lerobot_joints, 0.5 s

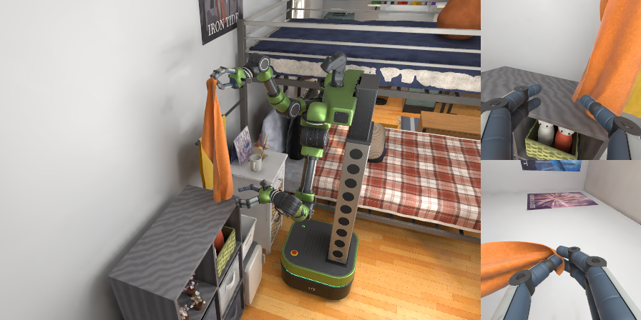R joints -63 96 54 -2 -85 1, 453 502 1550, 46 85 25, -12 -22 97, 0, tips 0 -5 145, 12 2 147, -12 3 147. L joints 89 17 121 107 -111 56, 319 611 1065, 97 22 -13, 23 -97 3, 59, tips 0 39 146, 12 -38 147, -12 -38 147. Torso joints 468. Camera -140 1653 1985, 33 -77 -54, -93 -38 -3
{"right_j1.pos": -63.2, "right_j2.pos": 95.9, "right_j3.pos": 53.7, "right_j4.pos": -1.6, "right_j5.pos": -84.7, "right_j6.pos": 0.9, "right_grip.pos": 0, "right_thumb_x.pos": 0.0, "right_thumb_y.pos": -4.6, "right_thumb_z.pos": 145.1, "right_index_x.pos": 11.5, "right_index_y.pos": 1.9, "right_index_z.pos": 146.9, "right_middle_x.pos": -11.5, "right_middle_y.pos": 2.6, "right_middle_z.pos": 147.3, "left_j1.pos": 89.2, "left_j2.pos": 17.4, "left_j3.pos": 120.6, "left_j4.pos": 107.2, "left_j5.pos": -110.6, "left_j6.pos": 56.3, "left_grip.pos": 47, "left_thumb_x.pos": 0.0, "left_thumb_y.pos": 38.8, "left_thumb_z.pos": 145.7, "left_index_x.pos": 11.5, "left_index_y.pos": -37.5, "left_index_z.pos": 146.7, "left_middle_x.pos": -11.5, "left_middle_y.pos": -37.9, "left_middle_z.pos": 146.8, "t1.pos": 468.5}

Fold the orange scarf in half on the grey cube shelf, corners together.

{"right_j1.pos": -63.2, "right_j2.pos": 95.9, "right_j3.pos": 53.7, "right_j4.pos": -1.6, "right_j5.pos": -84.7, "right_j6.pos": 0.9, "right_grip.pos": 0, "right_thumb_x.pos": 0.0, "right_thumb_y.pos": 26.6, "right_thumb_z.pos": 123.4, "right_index_x.pos": 11.5, "right_index_y.pos": -24.2, "right_index_z.pos": 130.7, "right_middle_x.pos": -11.5, "right_middle_y.pos": -24.9, "right_middle_z.pos": 130.6, "left_j1.pos": 89.2, "left_j2.pos": 17.4, "left_j3.pos": 120.6, "left_j4.pos": 107.2, "left_j5.pos": -110.6, "left_j6.pos": 56.3, "left_grip.pos": 48, "left_thumb_x.pos": 0.0, "left_thumb_y.pos": 39.6, "left_thumb_z.pos": 145.6, "left_index_x.pos": 11.5, "left_index_y.pos": -37.7, "left_index_z.pos": 146.7, "left_middle_x.pos": -11.5, "left_middle_y.pos": -38.5, "left_middle_z.pos": 146.8, "t1.pos": 468.5}
